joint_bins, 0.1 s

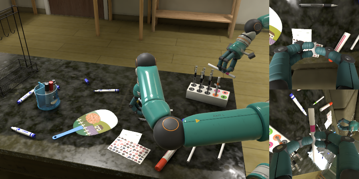R joints -30 143 79 111 131 -38 -38, 507 4 671, 0 71 -71, 0 71 71, 3, tips 0 -12 128, 12 8 130, -12 8 130. L joints 83 84 -25 97 -95 102 -116, 578 382 581, 1 0 -100, -85 -53 0, 2, tips 0 11 130, 12 -8 130, -12 -10 131. Torso joints 105. Base. Camera -55 929 1277, 65 -51 -57, -62 -79 0

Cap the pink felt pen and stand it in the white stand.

128 128 128 129 128 128 128 0 128 128 128 128 128 128 128 128 128 128 128 128 129 128 128 128 0 128 128 128 128 127 129 128 128 127 128 124 133 128
